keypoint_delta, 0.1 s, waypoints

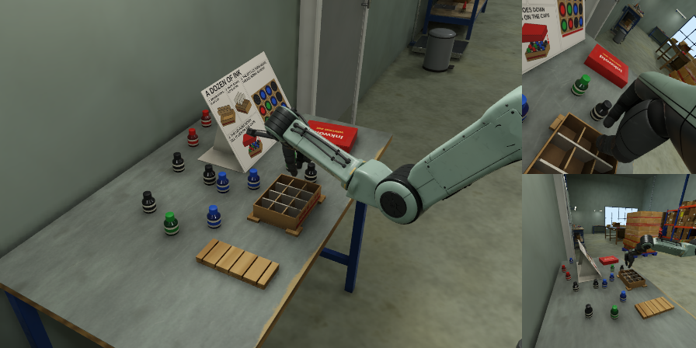R 98 729 1113, 5 99 9, 47 -10 87, 5, tips 20 39 148, 21 74 150, 8 52 89, -14 48 80. Base. Camera 842, -1 56 83, 100 1 0

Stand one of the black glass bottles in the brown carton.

R508498514496501494496501504t500500500i500500500m500500499r500500499 B500500500
